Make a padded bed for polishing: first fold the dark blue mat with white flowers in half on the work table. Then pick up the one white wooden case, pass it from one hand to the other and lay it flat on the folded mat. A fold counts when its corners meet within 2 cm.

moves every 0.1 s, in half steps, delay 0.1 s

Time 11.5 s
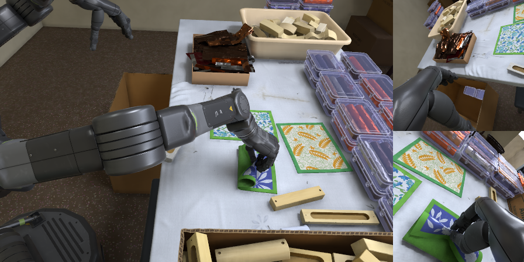C543 R555649378500600502599500489000t516535623i521548625m505545624r488547622l472549609e480574322 L446587433500600500430500429096t515512623i521394624m504394625r487393622l472396602e379576463

hold
hold
R498498499
R498498499t504537481i497478488 L500500500t500498501i500502501m500503500r500503500l500502501
R498496499t502524490i498492496m499503499r499510502l498509502 L510510496498508499500t500492501i500508501m500508500r500509500l500506503e499502502
Rt500495500i500519502m499526503r499523502l497523503 L523522492497516497500t500489501i500511501m500512500r500512500l500508504e493498506
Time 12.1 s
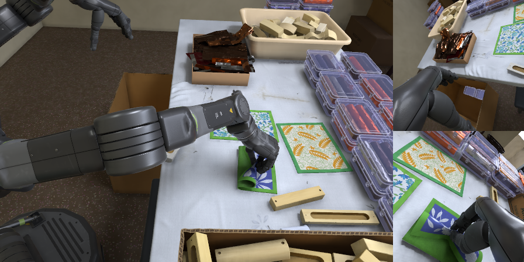C543 R555650378500600502599500489000t516535623i521548625m505545624r487548622l472549609e481575323 L447587432500600500429500429096t515511623i521396625m504395625r487395622l472397603e379576463

Rt499472502i501539502m499538503r498538500l499536500 L534534490497524497500t500488500i500513500m500512500r500512500e489502511
R500492500t500465502i501539500m501537500r500529499 L542544492495530496500t500497500i500501500m500501500r500505500l501505502e492502510
R503474499t500474501i500524498m501521498r502515498l501517497 L547552491493532495500t500487501i500506501m500503500r500506500l501506503e495516513
R501452498t500491499i500507498r502507498l503508498 L547554491493534495500t500496500i500503500m500503500r500502500e503534514
R485432500 L545552491494534493500i500503500m500505500r500503500
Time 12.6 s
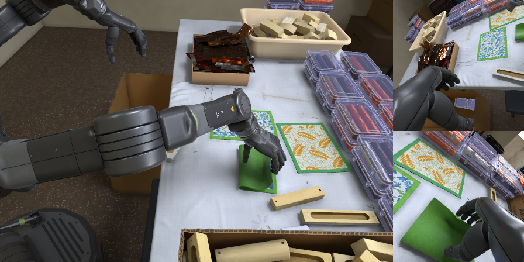C543 R556647378500600502599500489068t515505625i521589626m504588625r487585622l470587610e480575323 L458598430502600495414499448072t515495625i521409626m504406625r488409622l473407608e377576466

R463428500503500499500 L546552489494534493500i500501499m500504500
R436438497505500498500 L547552485494534493500t500488500i500504500m500503500
R412456492507502499500m500499500 L547552485493534495500t499500500i500501500
R399466493507502499500 L547552485493534495500t500502500
R396468496508502497500 L547552485493532495500
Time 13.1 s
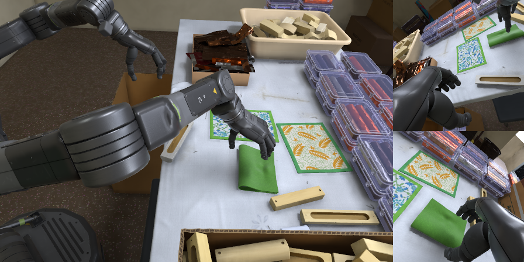C543 R542633378502600507599499488069t515505624i521589625m504589625r488589621l473590609e475567313 L471612426503599489403501477063t515490625i521413626m504412625r488411622l473409609e381589467

R392470494508502497500 L549554486494532493500
R390470493507502499500 L552556489494534493500
R392468494507502499500 L551554491496534494500e528538475
R392464494507500499500 L551552491493534495500e528520470
R392464494507500499500 L551548491493532495500e531510463
